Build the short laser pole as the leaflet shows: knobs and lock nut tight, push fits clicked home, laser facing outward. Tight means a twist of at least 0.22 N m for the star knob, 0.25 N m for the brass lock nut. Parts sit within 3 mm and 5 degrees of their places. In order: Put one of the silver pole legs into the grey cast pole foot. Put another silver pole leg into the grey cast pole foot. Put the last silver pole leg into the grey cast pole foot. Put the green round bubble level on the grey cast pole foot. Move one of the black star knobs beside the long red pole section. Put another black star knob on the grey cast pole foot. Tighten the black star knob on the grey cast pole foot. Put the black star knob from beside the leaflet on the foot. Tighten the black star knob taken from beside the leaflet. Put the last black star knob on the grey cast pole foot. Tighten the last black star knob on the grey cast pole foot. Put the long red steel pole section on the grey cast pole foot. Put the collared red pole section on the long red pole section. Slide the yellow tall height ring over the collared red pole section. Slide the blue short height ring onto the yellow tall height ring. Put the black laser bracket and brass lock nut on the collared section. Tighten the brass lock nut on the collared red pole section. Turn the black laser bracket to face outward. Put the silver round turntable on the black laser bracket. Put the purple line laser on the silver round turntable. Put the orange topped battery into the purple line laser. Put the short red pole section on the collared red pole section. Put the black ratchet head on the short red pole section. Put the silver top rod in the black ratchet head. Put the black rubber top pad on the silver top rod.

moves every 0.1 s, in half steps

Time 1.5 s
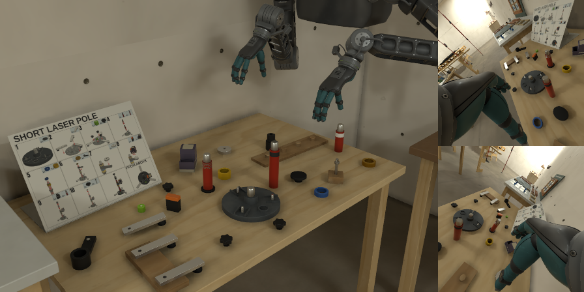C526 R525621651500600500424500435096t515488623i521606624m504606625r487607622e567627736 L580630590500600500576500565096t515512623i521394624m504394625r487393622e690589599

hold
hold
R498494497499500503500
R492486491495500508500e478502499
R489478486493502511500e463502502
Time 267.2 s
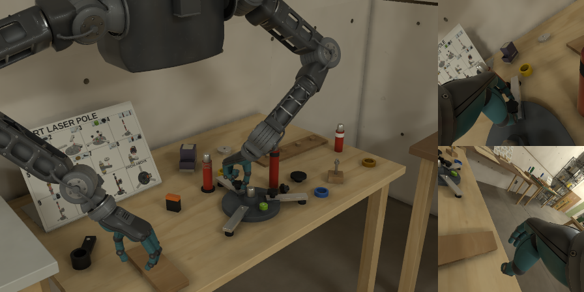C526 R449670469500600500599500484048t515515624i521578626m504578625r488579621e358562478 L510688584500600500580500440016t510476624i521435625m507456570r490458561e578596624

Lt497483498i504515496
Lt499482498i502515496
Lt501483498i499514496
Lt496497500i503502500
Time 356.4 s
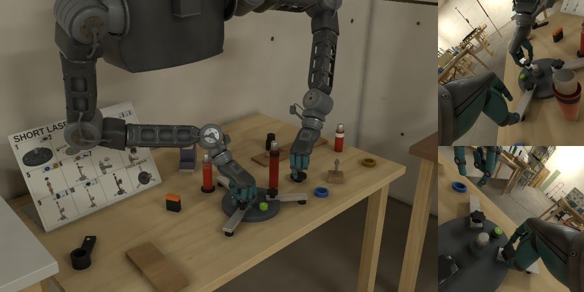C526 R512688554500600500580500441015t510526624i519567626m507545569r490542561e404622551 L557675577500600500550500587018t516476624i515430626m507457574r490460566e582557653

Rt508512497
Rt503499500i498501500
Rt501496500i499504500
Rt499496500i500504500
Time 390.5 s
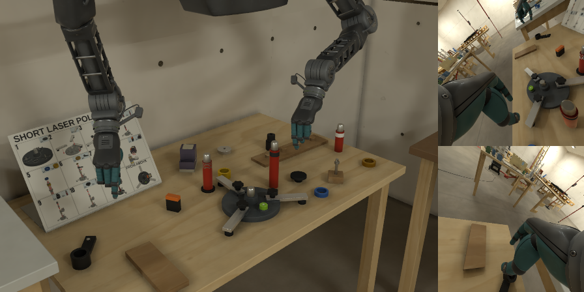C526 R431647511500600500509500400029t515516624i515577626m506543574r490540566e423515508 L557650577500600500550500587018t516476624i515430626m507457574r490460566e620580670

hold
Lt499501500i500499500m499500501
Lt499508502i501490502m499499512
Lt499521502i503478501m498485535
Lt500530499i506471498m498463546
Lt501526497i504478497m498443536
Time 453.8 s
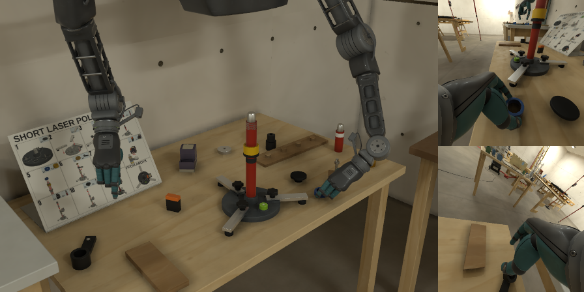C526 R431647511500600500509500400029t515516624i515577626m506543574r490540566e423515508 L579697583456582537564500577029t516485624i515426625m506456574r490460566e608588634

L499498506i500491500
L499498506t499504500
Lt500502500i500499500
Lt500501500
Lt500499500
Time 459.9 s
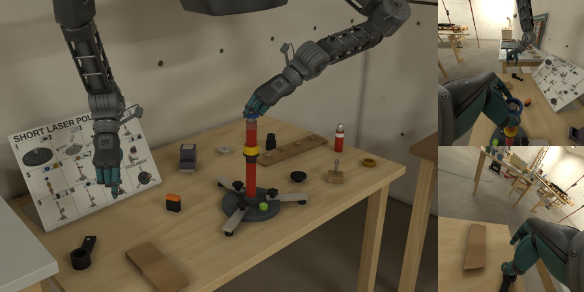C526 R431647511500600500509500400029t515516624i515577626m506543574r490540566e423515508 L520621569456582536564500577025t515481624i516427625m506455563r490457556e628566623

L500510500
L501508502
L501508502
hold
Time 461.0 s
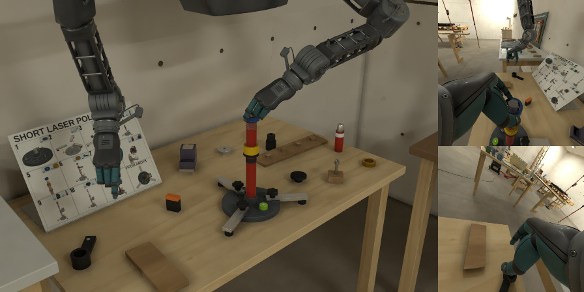C526 R431647511500600500509500400029t515516624i515577626m506543574r490540566e423515508 L520624569456582536564500577025t515481624i516427625m506455563r490457556e628567623

L499502498
L500504500500500500500
hold
L500504500
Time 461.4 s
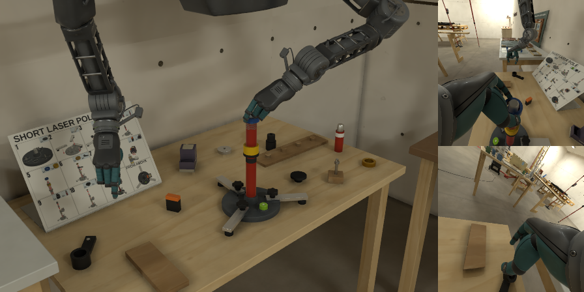C526 R431647511500600500509500400029t515516624i515577626m506543574r490540566e423515508 L520624568456582537564499577025t515481624i516427625m506455563r490457556e627567623

L500504500
L500506500
L499506498
L500508500
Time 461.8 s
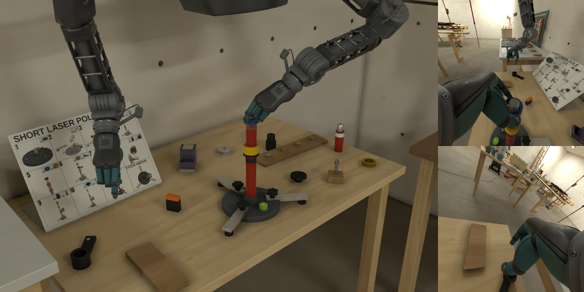C526 R431647511500600500509500400029t515516624i515577626m506543574r490540566e423515508 L520625568456582537564500577025t516481624i516427625m506455563r490457556e627568623

L498512501
L498500501
L498494501
hold
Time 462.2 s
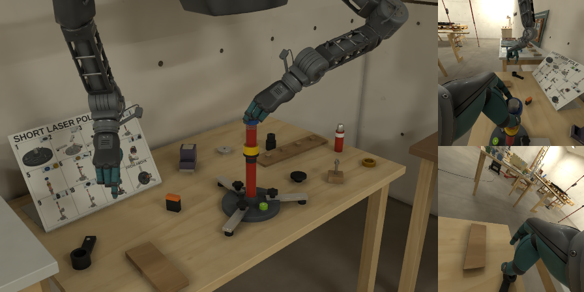C526 R431648511500600500509500400029t515516624i515577626m506543574r490540566e423515508 L520625568457582537564499577025t515481624i516427625m506455563r490457556e627568623

hold
hold
hold
L500500500499500498500
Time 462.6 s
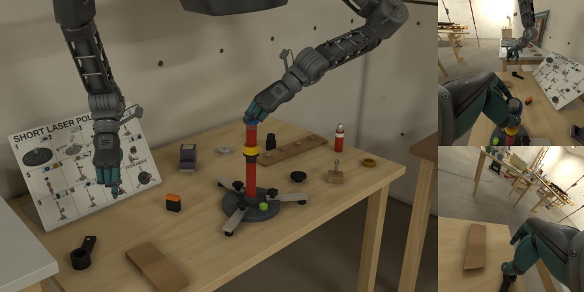C526 R431647511500600500509500400029t515516624i515577626m506543574r490540566e423515508 L520625568457582537564499577025t515481624i516427625m506455563r490457556e627568623

L499498503494500494500
L499496506490500492500
hold
L500502500
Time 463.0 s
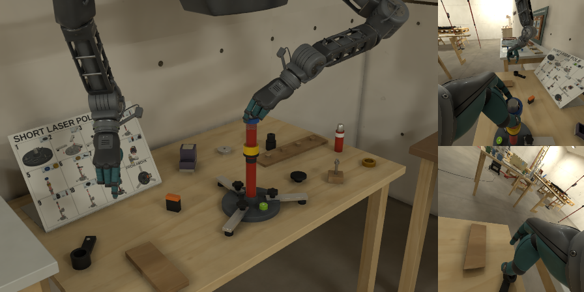C526 R431647511500600500509500400029t515516624i515577626m506543574r490540566e423515508 L520625569460586533564500577025t515481624i516427625m506455563r490457556e627567623

L500504500
L498504501
L499504503
L500506500
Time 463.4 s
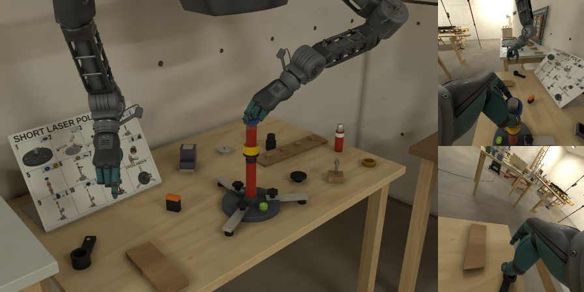C526 R431647511500600500509500400029t515516624i515577626m506543574r490540566e423515508 L520626569460585533564500577025t515481624i516427625m506455563r490457556e627568623

L500508500
L500510500
L500510500
L500510500
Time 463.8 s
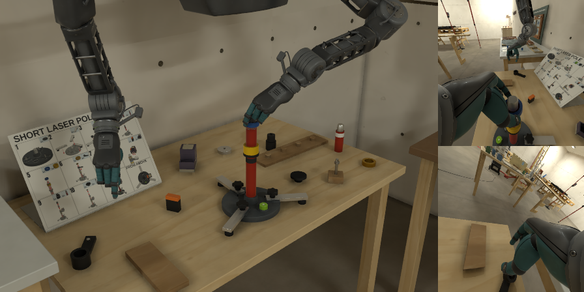C526 R431647511500600500509500400029t515516624i515577626m506543574r490540566e423515508 L520628569460585533564500577025t515481624i516427625m506455563r490457556e627568624

L500512500
L500512500
L500510500
L499510498
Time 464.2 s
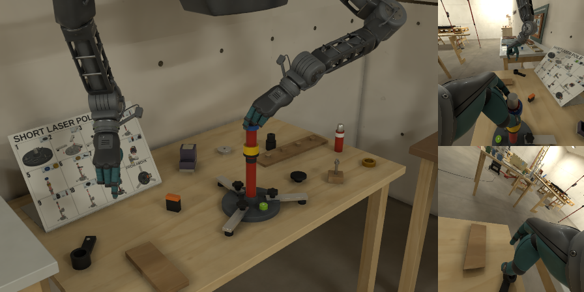C526 R431647511500600500509500400029t515516624i515577626m506543574r490540566e423515508 L520630569460585533564500577025t515481624i516427625m506455563r490457556e626569624

L499510498
L500510500
L500510500
L500512500
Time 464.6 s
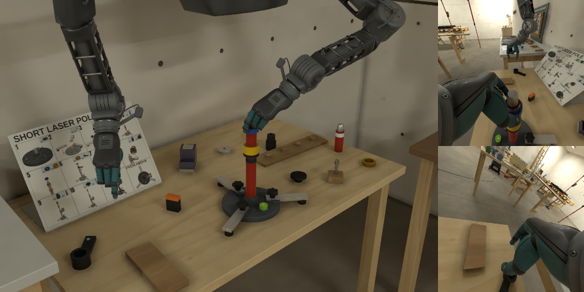C526 R431647511500600500509500400029t515516624i515577626m506543574r490540566e423515508 L520633569460585533564500577025t515481624i516427625m506455563r490457556e625570624

L500512500
L500510500
L500510500
L500510500
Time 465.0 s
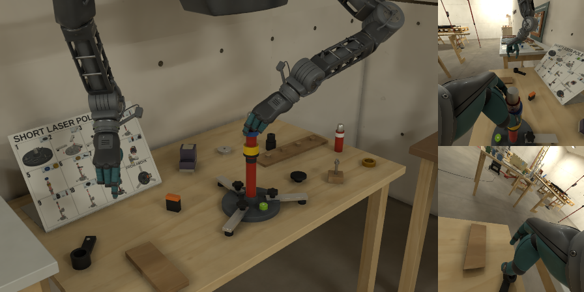C526 R431647511500600500509500400029t515516624i515577626m506543574r490540566e423515508 L520635569460585533564500577025t515481624i516427625m506455563r490457556e625571624

L500510500
L502510499
L500510500
L500510500
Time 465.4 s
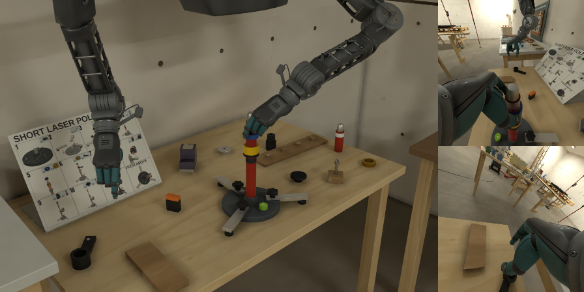C526 R431647511500600500509500400029t515516624i515577626m506543574r490540566e423515508 L520637569460585533564500577025t515481624i516427625m506455563r490457556e624572624

L500510500
L500510500
L500510500
L500512500
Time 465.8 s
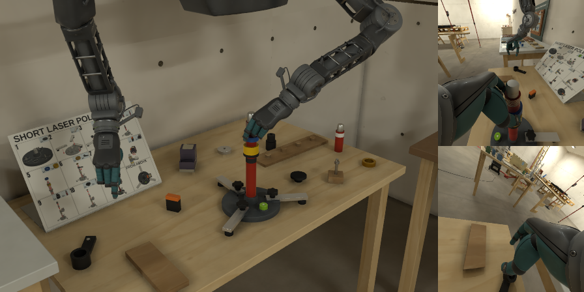C526 R431647511500600500509500400029t515516624i515577626m506543574r490540566e423515508 L520640569460585533564500577025t515481624i516427625m506455563r490457556e623572624

L500512500
L500510500
L500510500
L499510498
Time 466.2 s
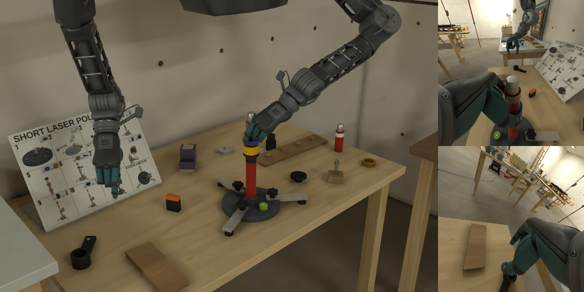C526 R431647511500600500509500400029t515516624i515577626m506543574r490540566e423515508 L520642569460585533564500577025t515481624i516427625m506455563r490457556e622573624

L499510498e499498494
L500510500
L502510499
L500510500
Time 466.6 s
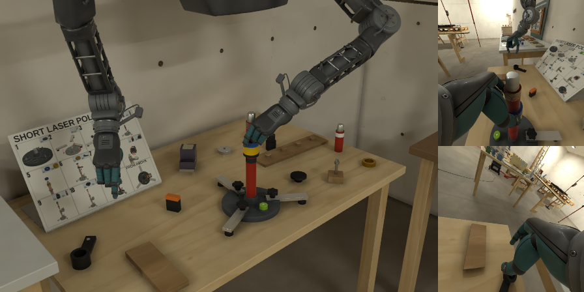C526 R431647511500600500509500400029t515516624i515577626m506543574r490540566e423515508 L520644569460585533564501577025t515481624i516427625m506455563r490457556e622573623

hold
hold
L500500500
hold
Lt501485497i500512498
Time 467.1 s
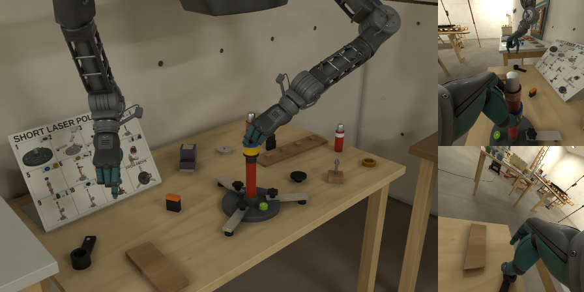C526 R431648511500600500509500400029t515516624i515577626m506543574r490540566e423515508 L520644568460585533564501577025t515481624i516428625m506455563r490457556e622573623

hold
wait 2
Lt501492499i501507499
Lt500499500i500501500
Lt500502500i500498500
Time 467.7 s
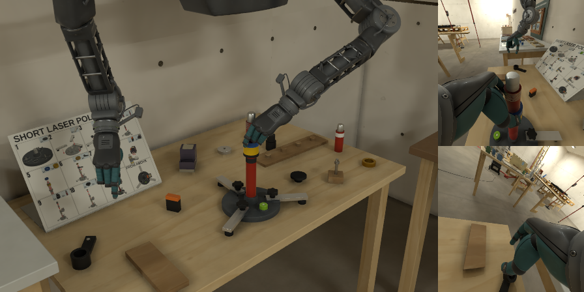C526 R431647511500600500509500400029t515516624i515577626m506543574r490540566e423515508 L520644568460585533564501577027t515483625i515427625m506455563r490457556e622573623

Lt500504500i500496500
Lt500508500i500491500m500501502r500501502
Lt500508500i500491500m500501506r500501505
Lt500505500m500502507r500501505
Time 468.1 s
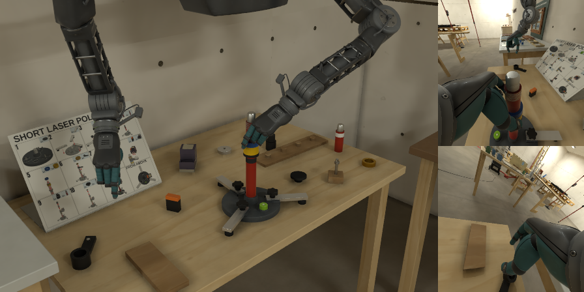C526 R431647511500600500509500400029t515516624i515577626m506543574r490540566e423515508 L520644568460585533564500577038t515490625i515417625m506457567r490459559e622573623

Lm500501507r500501506
Lm500500506r500501505
Lm500499504r500501504
hold
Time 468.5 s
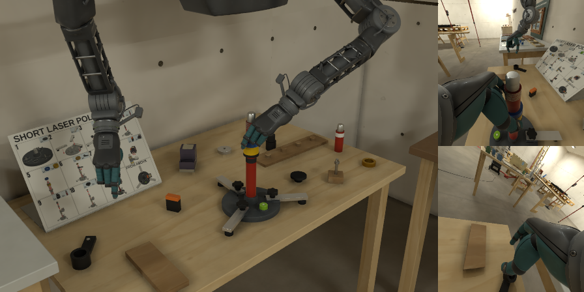C526 R431647511500600500509500400029t515516624i515577626m506543574r490540566e423515508 L520644568460585533564500577040t515491625i515416625m506457574r490460565e622573623

hold
L518492487t499501500i500498500
L538482470
L559476454t500501500
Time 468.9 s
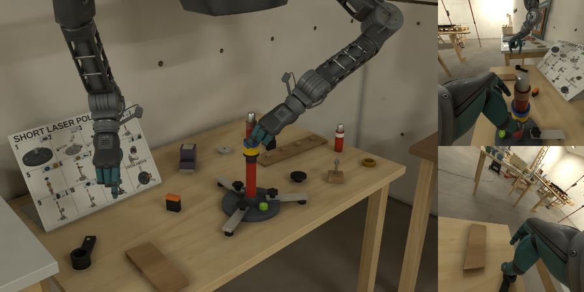C526 R431647511500600500509500400029t515516624i515577626m506543574r490540566e423515508 L525642564460586533564500577042t515492625i515415625m506457574r490460566e623571623

L568474451499498498500
L580484474497490495500
L591500502495484492500
L597514527494480490500e546470566
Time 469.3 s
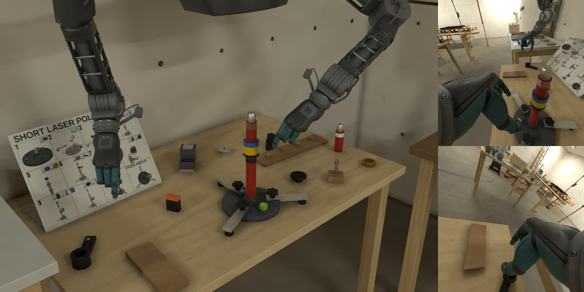C526 R431647511500600500509500400029t515516624i515577626m506543574r490540566e423515508 L544640560461588527557500582042t515492625i515414625m506457574r490460566e630566628

L595520535494478487500
L592522537494478487500
L586524540494476487500
L580522545496474486500
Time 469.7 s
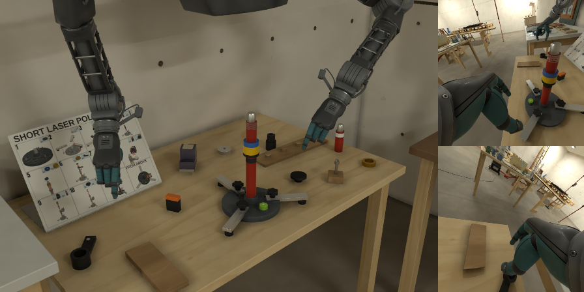C526 R431647511500600500509500400029t515516624i515577626m506543574r490540566e423515508 L564645569466593516541499591042t515492625i515414625m506457574r490460566e638561645

L571520553500470486500
L563518560504468483500
L558518563504468483500
L558518563504468483500
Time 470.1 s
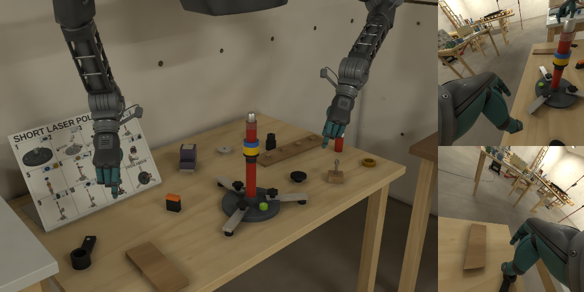C526 R431647511500600500509500400029t515516624i515577626m506543574r490540566e423515508 L578649581474596511518493598042t515492625i515414625m506457574r490460566e637559666

L560520562502468485500
L561520561501468483500
L563522560501468483500
L562520558500468486500
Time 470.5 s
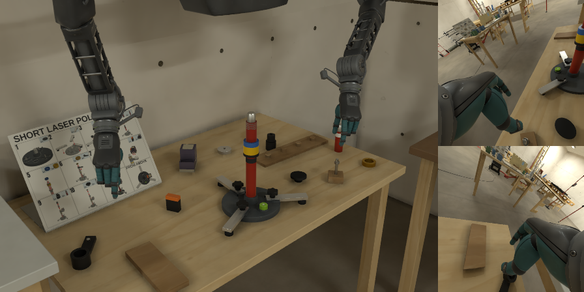C526 R431647511500600500509500400029t515516624i515577626m506543574r490540566e423515508 L592653595483598507492491599042t515492625i515414625m506457574r490460566e634556682

L561520556499468487500
L559516557498466485500
L558514558498466485500e490474537
L559516560498466485500
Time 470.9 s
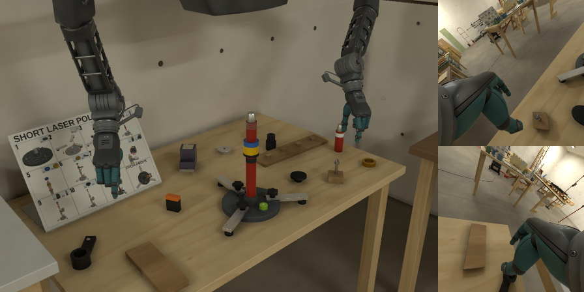C526 R431647511500600500509500400029t515516624i515577626m506543574r490540566e423515508 L605657607493600503467495594042t515492625i515414625m506457574r490460566e631551693

L560520559496466486500
L557534561496468490500
L557550561497470492500
L554564556499472494500
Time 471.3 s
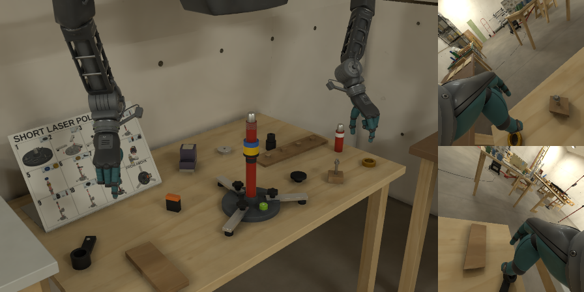C526 R431648511500600500509500400029t515516624i515577626m506543574r490540566e423515508 L618665621499600500446500584042t515492625i515414625m506457574r490460566e628549697

L547572553499474498500
L545578550500476500500
L544576548502478499500e481540493
L535560537502482499500e486532492
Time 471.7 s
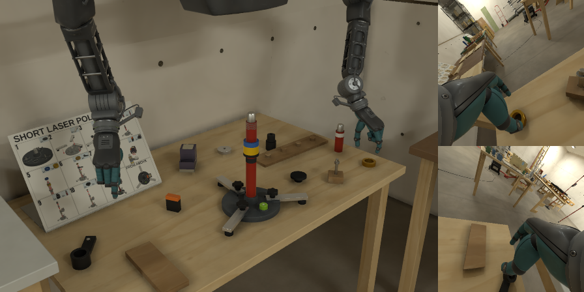C526 R431647511500600500509500400029t515516624i515577626m506543574r490540566e423515508 L628682631500600500432500573042t515492625i515414625m506457574r490460566e624557697

L525540525500488500500e490524495
L510520513500494500500
hold
L500500500
hold
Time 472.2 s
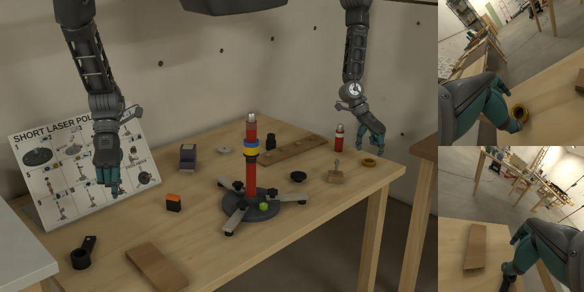C526 R431647511500600500509500400029t515516624i515577626m506543574r490540566e423515508 L630686634500600500429500570042t515492625i515414625m506457574r490460566e622560697

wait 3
Lt500501500i501498500m500500501
Lt500505500i502493501m499499512
Lt500512500i505487501m498486535
Lt500516499i506484499m499463546
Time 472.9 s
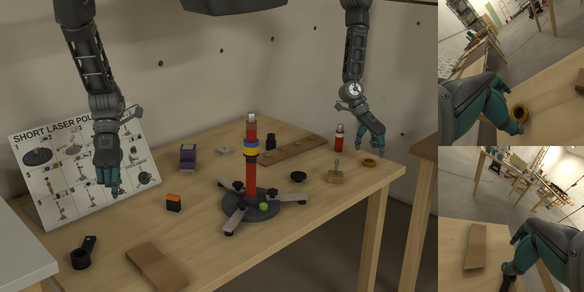C526 R431647511500600500509500400029t515516624i515577626m506543574r490540566e423515508 L630686634500600500429500570059t515501625i518403626m505451600r490460566e622560697

Lt500514498i506489498m501443535
Li504494498m502454515
Lm501472502
hold
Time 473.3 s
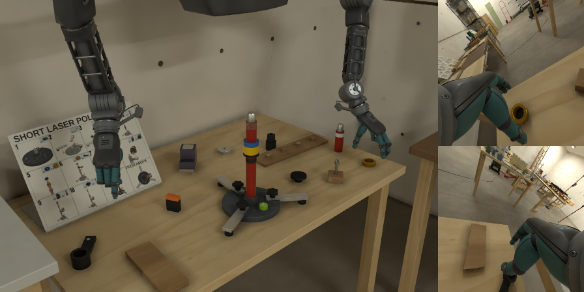C526 R431647511500600500509500400029t515516624i515577626m506543574r490540566e423515508 L630686634500600500429500570096t515512623i523395624m506396625r490460566e622560697

Lt500501500m500496500
hold
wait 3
L500504500t500488502i500510502m500507500
L501510502500498500500t500483502i500517502m500512500
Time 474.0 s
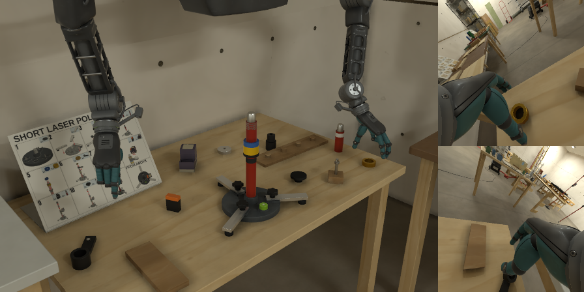C526 R431647511500600500509500400029t515516624i515577626m506543574r490540566e423515508 L630686634500600500429500570096t515510624i524397624m506395626r490460566e622560697

L499514503t500485501i500515501m500511500
L500516504t500490500i500510500m500511500
L502518503t500497500i500503500m500510500
L502520503t500497500i500503500m500505500
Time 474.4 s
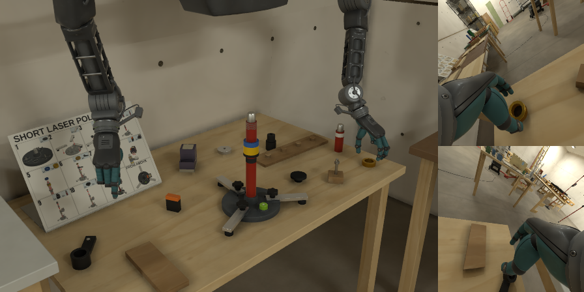C526 R431647511500600500509500400029t515516624i515577626m506543574r490540566e423515508 L630689634500600500428500570066t515493625i523413626m506411626r490460566e621563696

L501522502t500500499i500499500m500500499
L501522502t500496500i500501500m500500499
L500520500t500499500m500503500
L500518500t500496500i500503500
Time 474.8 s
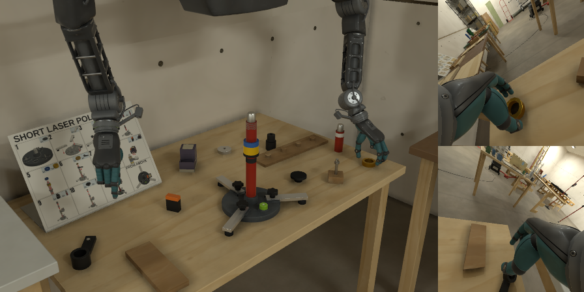C526 R431647511500600500509500400029t515516624i515577626m506543574r490540566e423515508 L630694635500600500428500570063t515491625i523414626m506413625r490460566e618566695

L500514500t500501500i500499500m500500501
L499510498i500500499m500501500
hold
L500502500i500501500m500501500
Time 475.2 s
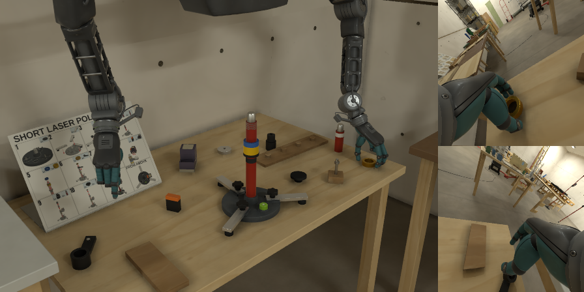C526 R431647511500600500509500400029t515516624i515577626m506543574r490540566e423515508 L630696635500600500428500570062t515491625i523415625m506415625r490460566e617568694

hold
L500500500
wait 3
Lt500496500i500505500m500505500
hold
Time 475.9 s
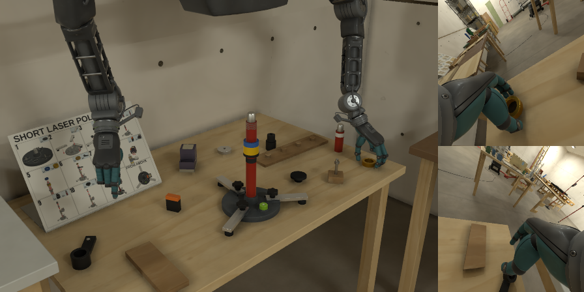C526 R431647511500600500509500400029t515516624i515577626m506543574r490540566e423515508 L630696635500600500428500570060t515491625i523416625m506416626r490460566e617568694

Lt500496500i500505500m500505500
Lt500496500i500505500m500505500
Lt500496500i500505500m500505500
Lt500496500i500505500m500505500
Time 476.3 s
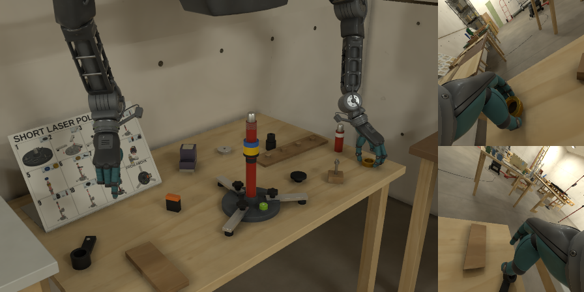C526 R431647511500600500509500400029t515516624i515577626m506543574r490540566e423515508 L630696635500600500428500570048t515486625i523423625m506422626r490460566e617568694

Lt500496500i500505500m500499500
Lt500501500i500505500
Lt500493499i500503499m500505499
Lt501485498i499506499m500509498r500500497
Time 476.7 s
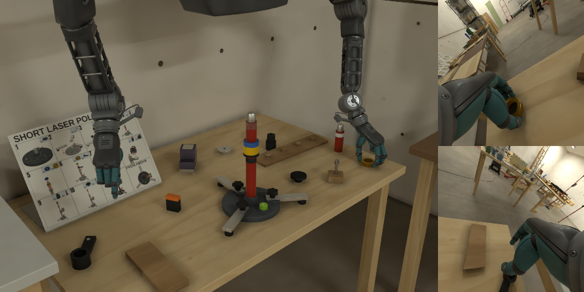C526 R431647511500600500509500400029t515516624i515577626m506543574r490540566e423515508 L630696635500600500428500570045t515485625i524426626m506423626r490460566e617568694

Lt501478496i499509498m500511497
Lr500500497
Lt501479496i499511498m500511497r500500497
L500488500
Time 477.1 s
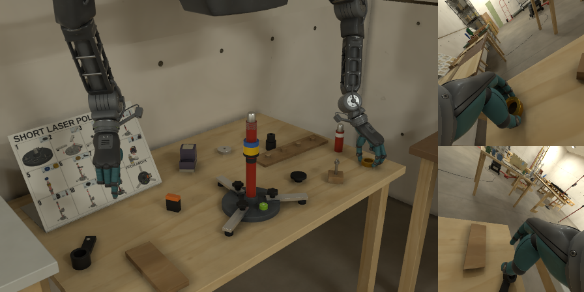C526 R431647511500600500509500400029t515516624i515577626m506543574r490540566e423515508 L630697635500600500428500570042t515483624i524427625m506425625r490460562e617568694

L500464500r500500497
L500438500500502500500
L499416498500508500500r500499497
L494412490500518500500
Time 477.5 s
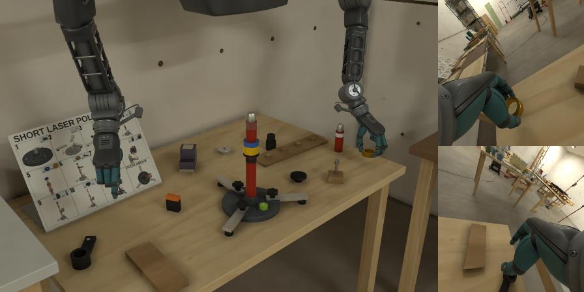C526 R431647511500600500509500400029t515516624i515577626m506543574r490540566e423515508 L630684634500600500430500572042t515483625i524427625m506425625r490460559e622558698

L490424480500528500500
L487440475500534500500t502479495r500499499
L487448475500536500500
L486452478500536500500
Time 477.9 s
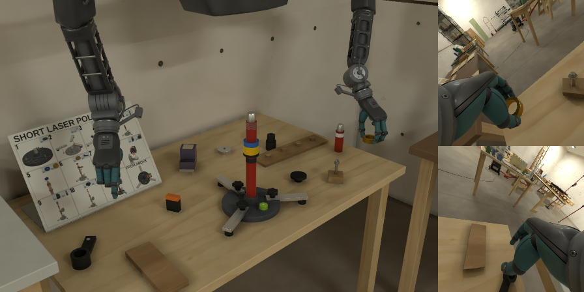C526 R431647511500600500509500400029t515516624i515577626m506543574r490540566e423515508 L627670630500600500449500586042t515483624i524427625m506425625r490458557e628546699

L486452478500536500500t502479496r500499499
L486452478500534500500
L487452480498534501500
L490452480498536501500
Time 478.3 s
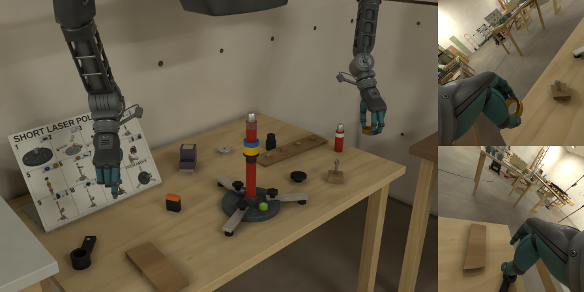C526 R431647511500600500509500400029t515516624i515577626m506543574r490540566e423515508 L624659625500600500473500596042t515483624i524427625m506425625r490457556e631538700

L490452480500536500500
L490458480501530502500
L492468486501524502500
L496480493500514500500
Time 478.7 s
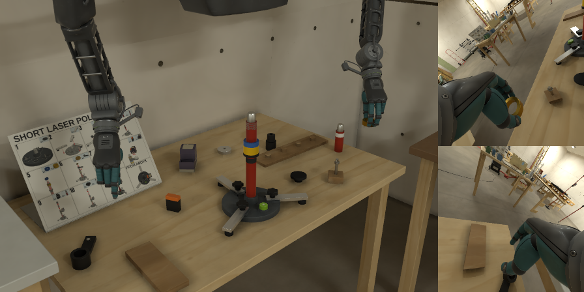C526 R431647511500600500509500400029t515516624i515577626m506543574r490540566e423515508 L622651621500600500496500600042t515483624i524427625m506425625r490457556e633531699

L498492497
hold
hold
hold
hold
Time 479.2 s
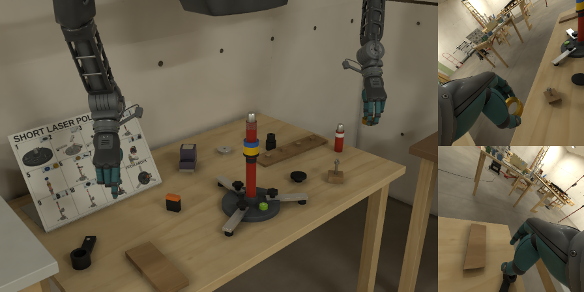C526 R431647511500600500509500400029t515516624i515577626m506543574r490540566e423515508 L622650621500600500498500600042t515483624i524427625m506425625r490457556e633530699

R503500501 B500499500
R505500504 B500497500
R506500506 B500496500
R509500506 B500495500
